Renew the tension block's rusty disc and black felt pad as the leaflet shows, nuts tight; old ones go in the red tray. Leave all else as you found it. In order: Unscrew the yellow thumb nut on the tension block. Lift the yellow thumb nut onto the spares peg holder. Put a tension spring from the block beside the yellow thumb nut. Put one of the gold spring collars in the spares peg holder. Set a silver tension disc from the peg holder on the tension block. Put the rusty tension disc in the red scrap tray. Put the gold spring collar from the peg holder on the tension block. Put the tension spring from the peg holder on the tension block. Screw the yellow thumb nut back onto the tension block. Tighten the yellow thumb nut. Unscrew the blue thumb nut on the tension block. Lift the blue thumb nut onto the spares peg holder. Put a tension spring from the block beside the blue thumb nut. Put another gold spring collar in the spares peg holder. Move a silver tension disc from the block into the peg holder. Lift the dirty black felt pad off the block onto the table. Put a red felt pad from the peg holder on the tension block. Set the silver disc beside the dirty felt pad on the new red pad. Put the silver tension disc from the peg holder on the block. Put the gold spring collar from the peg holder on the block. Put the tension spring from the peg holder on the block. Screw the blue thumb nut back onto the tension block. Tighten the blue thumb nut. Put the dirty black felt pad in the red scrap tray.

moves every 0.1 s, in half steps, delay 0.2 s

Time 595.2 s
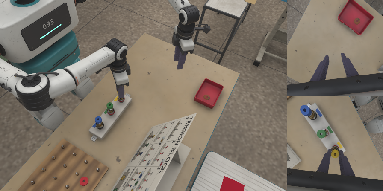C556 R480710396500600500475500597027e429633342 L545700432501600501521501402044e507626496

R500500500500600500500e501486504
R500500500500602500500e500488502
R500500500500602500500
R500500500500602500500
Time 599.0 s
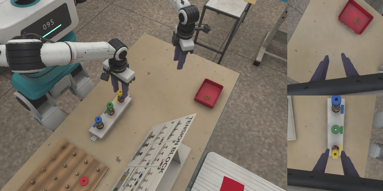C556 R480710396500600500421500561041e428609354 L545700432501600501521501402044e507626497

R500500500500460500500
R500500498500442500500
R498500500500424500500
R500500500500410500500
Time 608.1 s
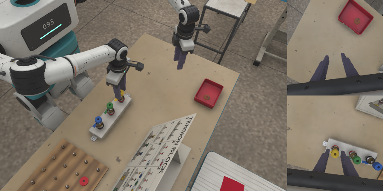C556 R480710395500600500463500407040e429621346 L545700432500600501521501402044e507626496

R497472495500524500500
R496476491500530500500
R492486482500534500500
R489496475500536500500
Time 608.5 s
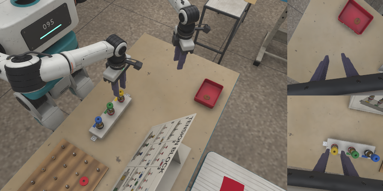C556 R480705394500600500449500414040e428618345 L545700432500600501521501402044e507626496

R487500475500536500500
R487502475500536500500
R485500474500536502500e484484488
R485498474500536502500
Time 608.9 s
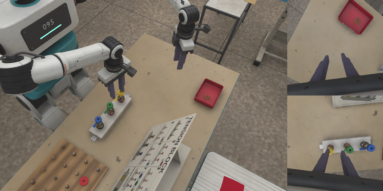C556 R477704389500600500428500431040e424615342 L545700432500600501521501402044e507626496

R485498474500536500500
R485500474500538500500
R485500474500538500500
R485500474500536500500
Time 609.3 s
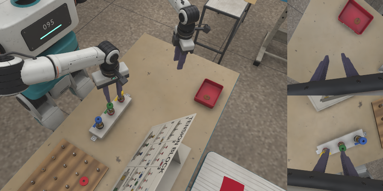C556 R474703384500600500411500454040e420612338 L545700432500600501521501402044e507626497

R485500474500536500500
R485502474500536502504
R484502472500536502500
R483500474500536500500
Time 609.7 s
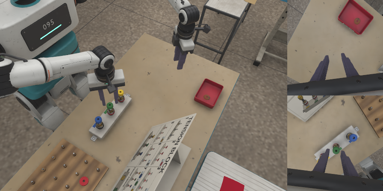C556 R470704378500600500402500481040e416609335 L545700432500600501521500402044e507626497

R485500474498536500500
R485500476498536500504
R485500476500536500504
R487500475500536500504
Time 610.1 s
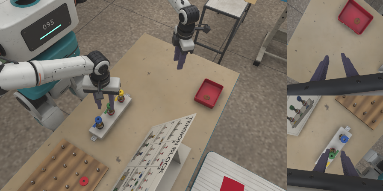C556 R467704373500600500400500509040e412607332 L545700432500600501521501402044e507626497

R486500472500536502500
R486500472500536502500
R487500475500534500500
R487500475500534500500
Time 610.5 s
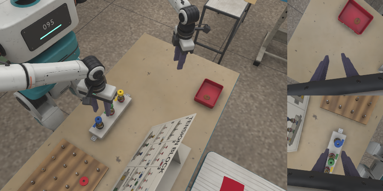C556 R463704367500600500407500536044e408605330 L545700432500600501521501402044e507626497

R488504479500530500503
R489508483500526500500
R494516490500522500495
R497522495500520500500
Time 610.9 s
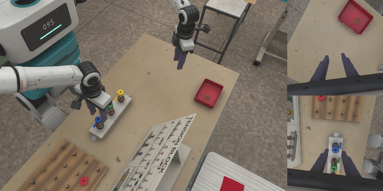C556 R460704362500600500418500558047e404604327 L545700432500600501521501402044e507626497

R498524498500516502500
R500520500500512500505
R500516502500508500500
R498510502500504500500
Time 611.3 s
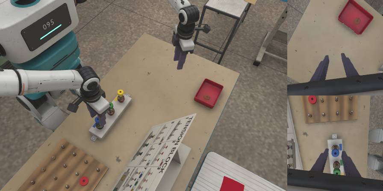C556 R460709361500600500428500569044e404605327 L545700432501600501521501402044e507626497

R500504500500502500500
hold
hold
R500500500500500500473
hold
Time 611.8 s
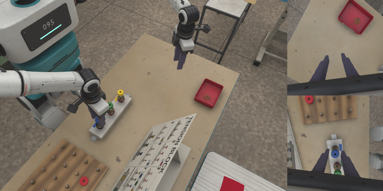C556 R460711361500600500430500571042e405605327 L545700432501600501521501402044e507626497

hold
hold
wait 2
R500500500500498500500
R500500500500486500500
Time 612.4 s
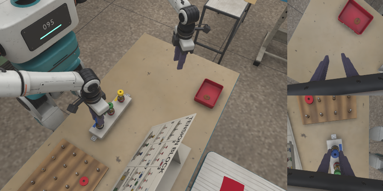C556 R460711361499600500430500571026e405605327 L545700432501600501521501402044e507626496

R500500500500468500500
R500500500500446500500e497506495
R500500500500430500500e497508493
R500500500500414500500
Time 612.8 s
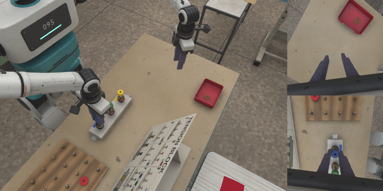C556 R460711361499600500419500558026e405606327 L545700432501600501521501402044e507626496

R500500500500404500500
R500498500500400500500
R500498500500398500500
R500498500500398500500
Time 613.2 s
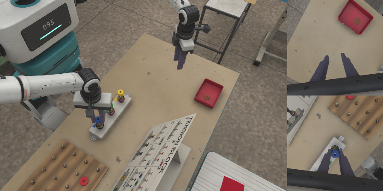C556 R460711361500600500400500495026e404609325 L545700432501600501521501402044e507626497

R500500500500400500500
R500500500502400500500e498512491
R500500500502398500500
R500500500500398500500
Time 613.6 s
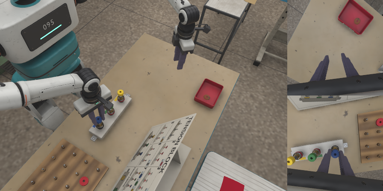C556 R460711361500600500432500427026e404614322 L545700432500600501521501402044e507626497

R500500500500398500500
R500500500500398500500
R500500500500398500500
R500500500500398500500e498510498
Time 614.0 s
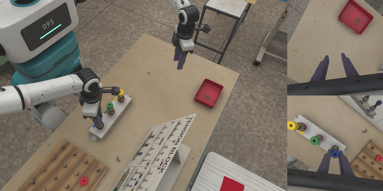C556 R461711361500600500503500400026e403617320 L545700432500600501521501402044e507626496

R500500500500398500500e498508498
R500500500500400500500e499510496
R500500500500400502500e501512496
R500500500500398502500e501512496
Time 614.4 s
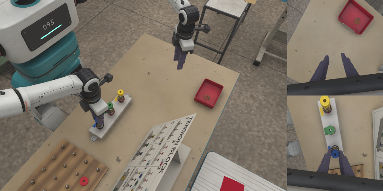C556 R461711361500600500572500431026e403620319 L545700432500600501521501402044e507626497

R500500500500398500500e498510498
R500500500500398500500e500510498
R500500500500398502500e500510498
R500500498500398502500e500510498
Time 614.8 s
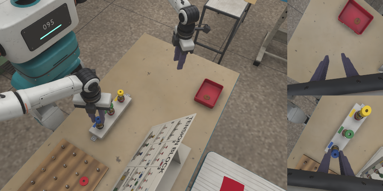C556 R461710361500600500600500501026e402622318 L545700432500600501521501402044e507626497

R500500498500398500500e500510498
R500500498500400500500e500508498
R500500498500400500500e502508498
R500500498500398500500
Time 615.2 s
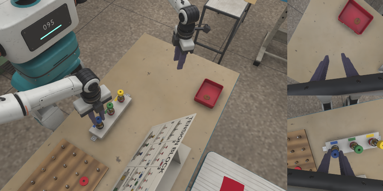C556 R461710362500600500570500571026e402625317 L545700432501600501521500402044e507626497

R500500498500400500500
R502500500500410500500
R502500500500422500500
R502500500500440500500
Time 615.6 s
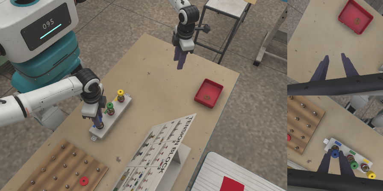C556 R460710362500600500502500600026e402627316 L545700432501600501521500402044e507626496

R502500500500458500500
R502500500500478500500
hold
hold
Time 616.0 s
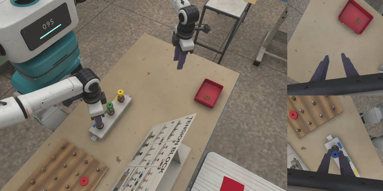C556 R460710362500600500463500593026e402628316 L545700432501600501521501402044e507626496

R502500500500500500514
R502500500500500500511
hold
hold
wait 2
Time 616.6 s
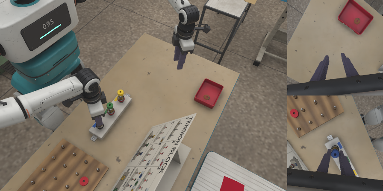C556 R460710362500600500461500592039e402629316 L545700432501600501521501402044e507626497

R498500500500504500500
R498500500500516500500e500490502
R500500500500532500500
R500500502500552500500
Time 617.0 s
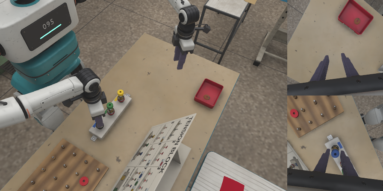C556 R460710362500600500462500593037e402629316 L545700432501600501521501402044e507626497

R498500502500570500500
R498500500500584500500
R500500500500594500500
R500500500500600500500e501486504
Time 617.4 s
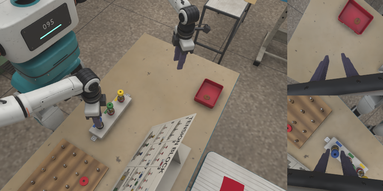C556 R460710362500600500499500600037e402627317 L545700432500600501521501402044e507626496

R500500500500602500500
R500500500500602500500
R500500500500602500500
R500500500500600500500e501488504
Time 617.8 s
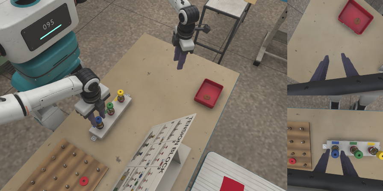C556 R460710362500600500567500574037e402625317 L545700432500600501521501402044e507626496

R500500500500600500500e501486504
R502500500500602500500e501488504
R502500500500602500500e501490504
R500500500500600500500e500490502
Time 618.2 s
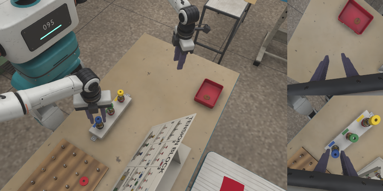C556 R461710361500600500600500506037e402623318 L545700432500600501521501402044e507626497

R500498500500600500500e500488502
R500498500500600500500e499486504
R500500500500602500500e499486504
R500500500500602500500
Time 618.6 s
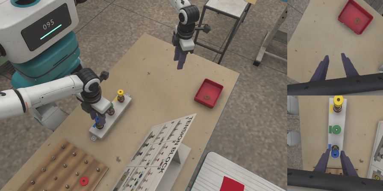C556 R461710361500600500575500434037e403620319 L545700432501600501521500402044e507626496

R500500500498600500500
R500500500498600500500
R500500500500602500500
R500500500500602498500e500480508
